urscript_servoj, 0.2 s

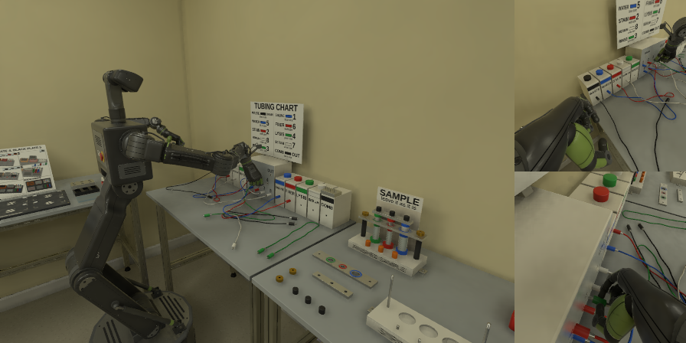R joints 72 28 -74 72 50 -87 146, 637 -187 941, 39 39 -84, -2 -90 -43, 1, tips 16 35 106, 20 57 108, 7 45 63, -10 43 56, -22 42 51. L joints 38 92 -37 103 120 -54 -4, 423 375 1069, -11 -43 -90, -97 26 0, 17, tips 17 -24 106, 17 -69 108, 6 -44 74, -10 -40 66, -22 -39 59. Torso joints 472. Base. Camera -274 -1339 1445, 60 75 -28, 78 -62 -1
servoj([1.2493, 0.4829, -1.2979, 1.2621, 0.8779, -1.5269, 2.5403]) # right
rq_move(253) # right
set_thumb([0.016, 0.035, 0.106]) # right
set_index([0.020, 0.057, 0.108]) # right
set_middle([0.007, 0.045, 0.063]) # right
set_ring([-0.010, 0.043, 0.056]) # right
set_little([-0.022, 0.042, 0.051]) # right
servoj([0.6591, 1.6011, -0.6523, 1.7926, 2.0908, -0.9493, -0.0655]) # left
rq_move(209) # left
set_thumb([0.017, -0.024, 0.106]) # left
set_index([0.017, -0.069, 0.108]) # left
set_middle([0.006, -0.044, 0.074]) # left
set_ring([-0.010, -0.040, 0.066]) # left
set_little([-0.022, -0.039, 0.059]) # left
set_torso([0.472])
set_base([0.000, 0.000, 0.0000])

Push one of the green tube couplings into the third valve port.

servoj([1.2535, 0.4677, -1.2967, 1.2290, 0.8753, -1.5181, 2.5265]) # right
rq_move(255) # right
set_thumb([0.019, 0.051, 0.097]) # right
set_index([0.021, 0.042, 0.099]) # right
set_middle([0.007, 0.044, 0.063]) # right
set_ring([-0.010, 0.042, 0.056]) # right
set_little([-0.021, 0.041, 0.051]) # right
servoj([0.6590, 1.5999, -0.6521, 1.7914, 2.0905, -0.9501, -0.0658]) # left
rq_move(210) # left
set_index([0.016, -0.070, 0.108]) # left
set_middle([0.006, -0.043, 0.074]) # left
set_little([-0.022, -0.040, 0.059]) # left
set_base([0.000, 0.000, 0.0004])
